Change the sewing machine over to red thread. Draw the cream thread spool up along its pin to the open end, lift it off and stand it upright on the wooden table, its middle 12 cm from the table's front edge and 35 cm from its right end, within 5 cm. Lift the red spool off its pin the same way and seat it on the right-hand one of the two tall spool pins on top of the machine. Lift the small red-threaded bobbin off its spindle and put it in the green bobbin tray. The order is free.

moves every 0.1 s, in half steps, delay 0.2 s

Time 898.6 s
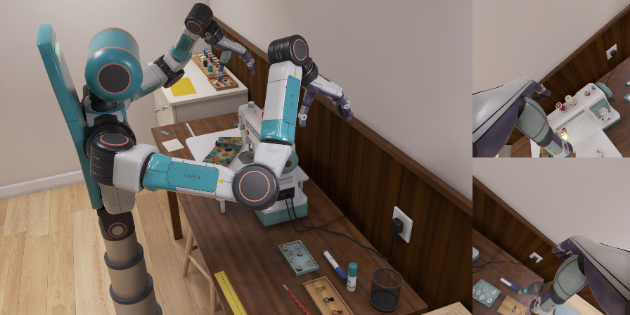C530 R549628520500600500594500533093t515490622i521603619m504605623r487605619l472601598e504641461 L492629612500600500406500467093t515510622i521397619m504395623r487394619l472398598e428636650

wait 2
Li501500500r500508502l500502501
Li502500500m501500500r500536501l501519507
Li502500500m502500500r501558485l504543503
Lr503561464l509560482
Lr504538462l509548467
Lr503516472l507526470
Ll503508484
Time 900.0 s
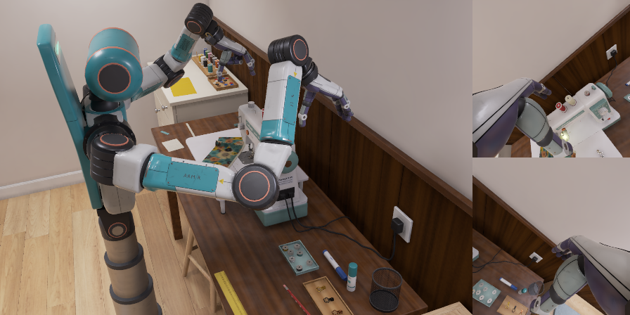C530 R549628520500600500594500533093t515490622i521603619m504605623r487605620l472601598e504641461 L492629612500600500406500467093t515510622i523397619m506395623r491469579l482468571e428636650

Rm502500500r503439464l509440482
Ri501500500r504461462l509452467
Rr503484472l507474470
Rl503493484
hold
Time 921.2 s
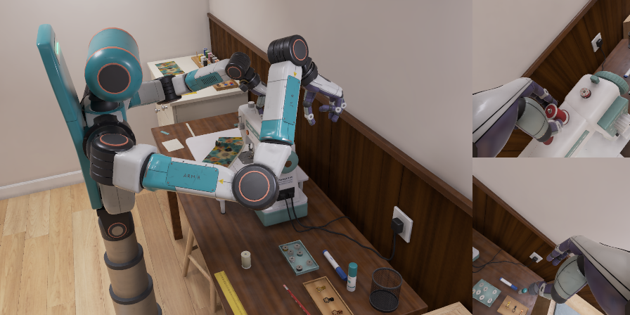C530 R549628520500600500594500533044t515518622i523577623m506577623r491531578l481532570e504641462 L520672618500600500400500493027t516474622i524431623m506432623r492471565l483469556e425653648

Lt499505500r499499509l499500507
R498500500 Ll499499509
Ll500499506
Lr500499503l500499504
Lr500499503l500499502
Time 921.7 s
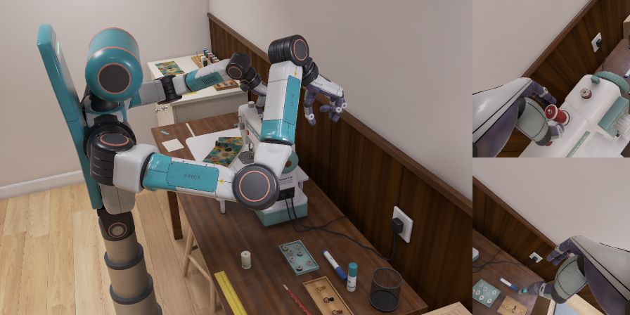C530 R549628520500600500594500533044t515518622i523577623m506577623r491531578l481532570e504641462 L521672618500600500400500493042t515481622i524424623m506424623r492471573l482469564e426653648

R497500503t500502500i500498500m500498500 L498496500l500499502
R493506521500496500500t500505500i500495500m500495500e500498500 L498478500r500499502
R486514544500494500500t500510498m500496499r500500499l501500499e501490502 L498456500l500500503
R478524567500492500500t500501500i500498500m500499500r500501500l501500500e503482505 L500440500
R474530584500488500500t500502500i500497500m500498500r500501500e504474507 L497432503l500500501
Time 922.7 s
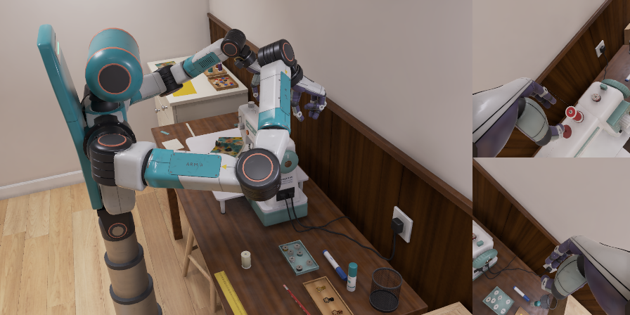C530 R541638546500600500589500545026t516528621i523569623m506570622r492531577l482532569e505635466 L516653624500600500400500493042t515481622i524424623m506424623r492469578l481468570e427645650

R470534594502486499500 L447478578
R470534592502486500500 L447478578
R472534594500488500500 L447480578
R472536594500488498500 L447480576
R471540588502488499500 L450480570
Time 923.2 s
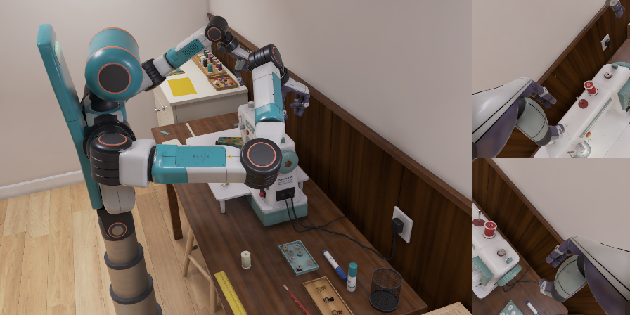C530 R533647572499600500583501556034t515523622i524572623m506572623r492531578l482533570e506639484 L502647645500600500400500493042t515481622i524424623m506424623r492469578l481468570e410641657

R476546575502490500500 L462484555
R481554563500492500500 L475490537
R484562550e489524528 L488494518
R487562536 L495498505
R492554525
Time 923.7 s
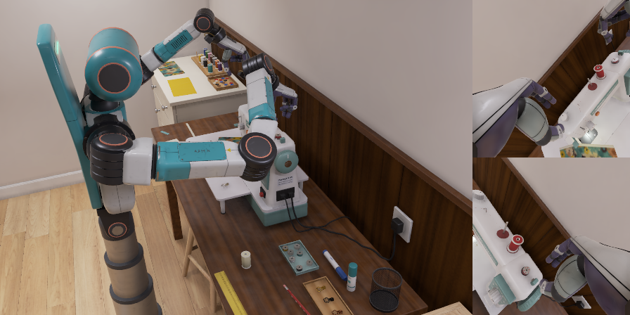C530 R527661593500600499578501563034t515523622i524572623m506572623r492531578l482533570e504644501 L492643660500600500400500493042t515481622i524424623m506424623r492469578l481468570e398638660

R494544517502498500500
R496524509 L500498500
hold
hold
hold
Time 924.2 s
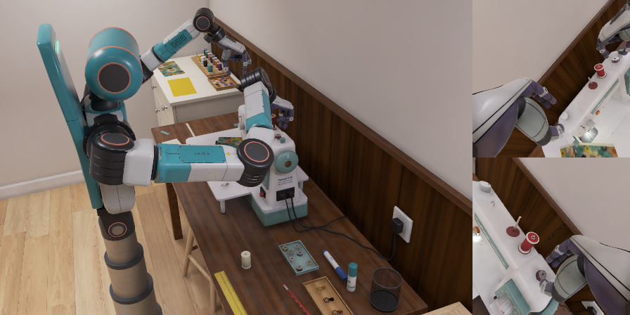C530 R525672599500600500577500564034t515523622i524572623m506572623r492531578l482533570e501650504 L491643660500600500400500493042t515481622i524424623m506424623r492469578l481468570e398638660

hold
hold
hold
R500498498
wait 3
R498514500t500503500i500498500m500498500
R498528500t500505500r500500499l501500500
R500534498t500501500i500499500m500500501
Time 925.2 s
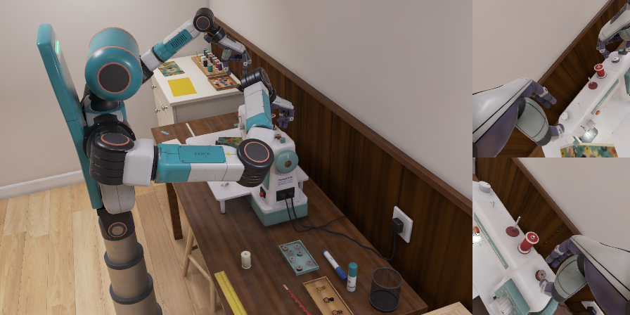C530 R525672599500600500577500564034t515523622i524572623m506572623r492531578l482533570e501651504 L491643660500600500400500493042t515481622i524424623m506424623r492469578l481468570e398638660

R500530498t500503500i500497500m500497500
R500518500t500504500i500495500m500495500
Rt500504500
Rt500504500i500495500m500495500
Rt500503500i500495499m500495500
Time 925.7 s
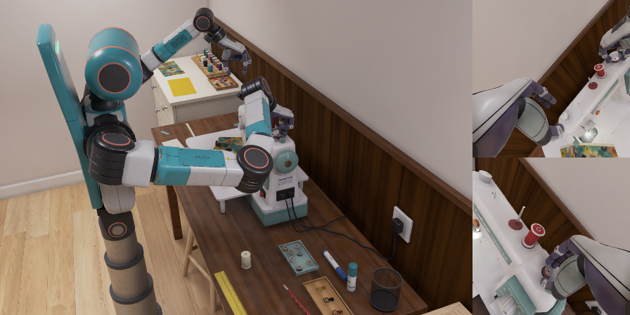C530 R525679599500600500577500564026t515528622i524568623m506568623r492531578l482533570e501654503 L491643660500600500400500493042t515481622i524424623m506424623r492469578l481468570e398638660

Rt500503500i500495499m500495500
Rt500504500i500496499m500495500
Rt499500500i500503501m500499500
Rt500506498i499500500m500497498r500500499
Rt501512496i499497499m500495497r500499496l501499496
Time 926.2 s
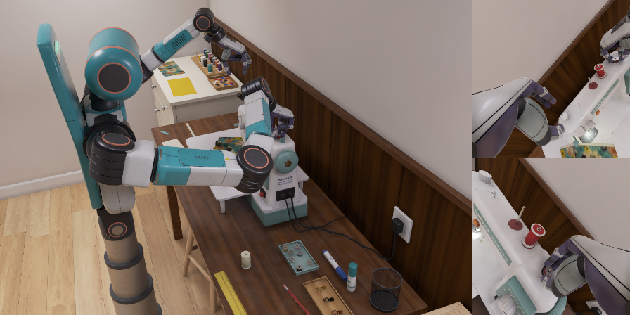C530 R525679599500600500577500564016t515531622i524561622m506562623r492531578l482533570e501654503 L491643660500600500400500493042t515481622i524424623m506424623r492469578l481468570e398638660

Rt501510497
Rt501507497i500497499r500499496l502499496
R498494500t501507497r500499496l502500496
R498488500r500499496l501500496
R500480500t500508497i499496499m500494498r500499496l501499496
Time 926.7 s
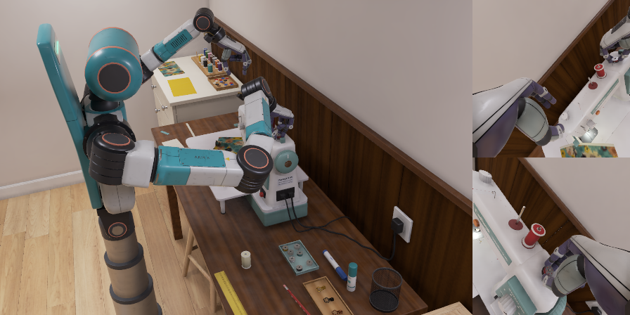C530 R525679599500600500577500564014t515533621i523562622m506561622r492530575l483531566e501654503 L491643660500600500400500493042t515481622i524424623m506424623r492469578l481468570e398638660

R500476500r500499496l500499496
R500470500r500499496l500500496
R498466500r500499496
R499478498t500509498r500499496l500500498
hold
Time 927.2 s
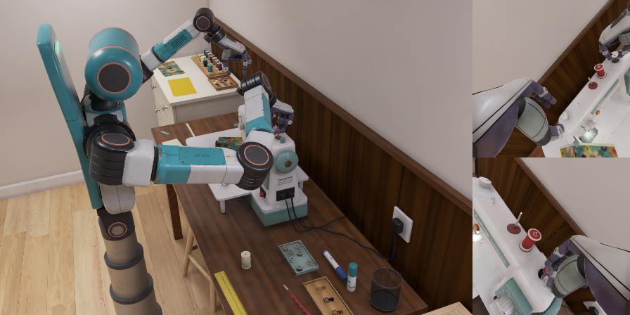C530 R525674599500600500577500564014t516533621i523562622m506561623r492529569l483531559e501652504 L491643660500600500400500493042t515481622i524424623m506424623r492469578l481468570e398638660

Rr500500497
R500498500
R501498496
R506498477
R512498449500502500500e511500453
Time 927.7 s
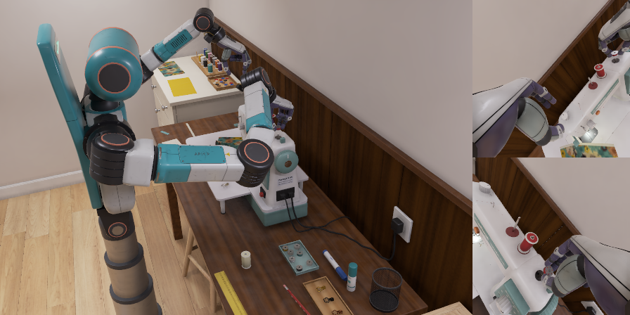C530 R525671599500600500577500564014t515533622i523562622m506561623r492528565l483531557e501650504 L491643660500600500400500493042t515481622i524424623m506424623r492469578l481468570e398638660

R518496422500504500500
R523496403
R523498394500502500500r500501498
R525500395500504500500t501511496i500496499m499493497
R524510397t501513495i500495499m499492497
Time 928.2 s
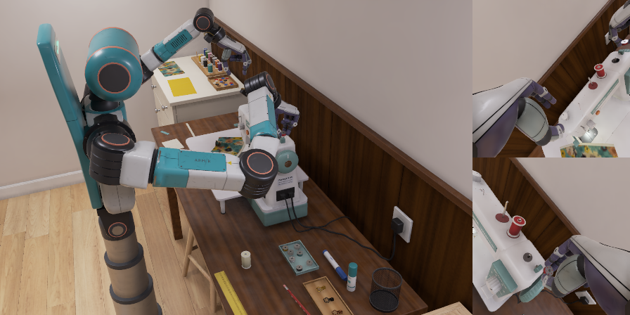C530 R529671583500600500578500562014t515533622i523562622m506561623r492528565l483531557e504651490 L491643660500600500400500493042t515481622i524424623m506424623r492469578l481468570e398638660

R524524399498502501500e488510405
R520546406498502501500i499494499e480516409 Le496494501
R519564418500504500500
R516580432
R513590444500502500500
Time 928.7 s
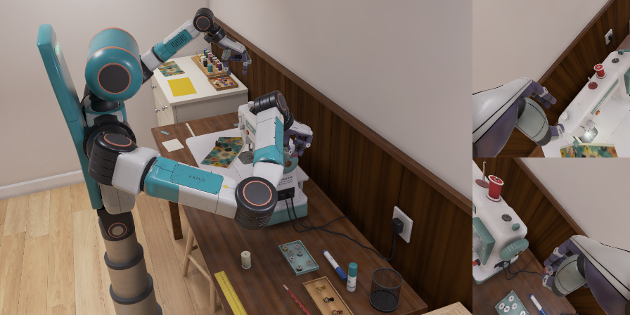C530 R536678553500600500580500560012t516534621i524562623m505561623r492529564l483531557e499657459 L491643660500600500400500493042t515481622i524424623m506424623r492469578l481468570e398637660

R512594449
R512596451500502500500
R510596451500504500500
R509596453e469522464
R511594453500502500500e472518469
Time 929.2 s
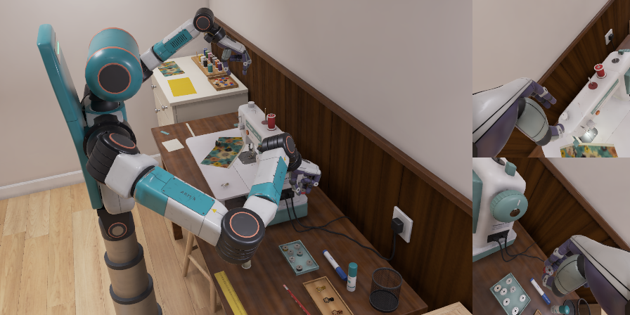C530 R540700540500600500581500558013t516534621i524562623m505561623r492529564l483531557e492665448 L491643660500600500400500493042t515481622i524424623m506424623r492469578l481468570e398637660

R511588455500502500500e473520475
R506572465e477518482
R506550475e486512490
R503526486e493506494
hold
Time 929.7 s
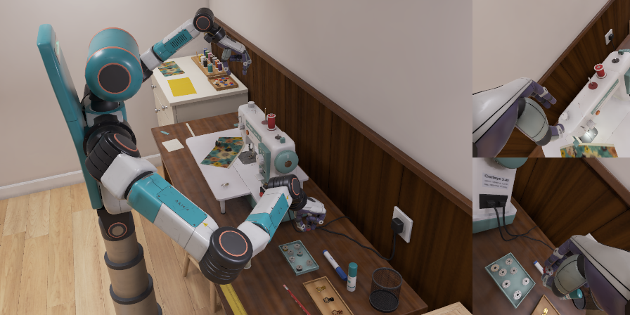C530 R542725528499600500582500557012t516534621i524562623m505561623r492529564l483531557e485670440 L491643660500600500400500493042t515481622i524424623m506424623r492469578l481468570e398637660

hold
hold
hold
R493520504500496500500t500511496i499493498
R483546510500490500500
R474570514500484500500
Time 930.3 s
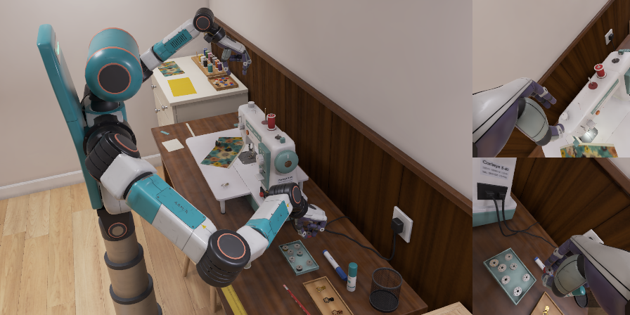C530 R543728526500600500582500557012t516534621i524562623m505561623r492529564l483531557e484671440 L491643660500600500400500493042t515481622i524424623m506424623r492469578l481468570e398637660

R471584518500482498500
R474584516500482498500
R479576511500486500500
R488558505
R495542503
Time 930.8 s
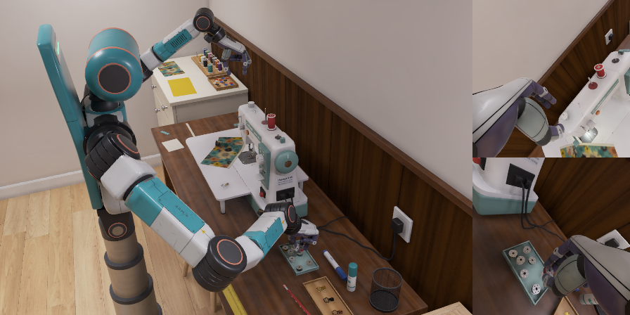C530 R537747530500600500574500568012t515534621i524561622m505560623r492529564l483531557e481678443 L491643660500600500400500493042t515481622i524424623m506424623r492469578l481468570e398637660

R500528500
R498522500
R498512500
hold
hold
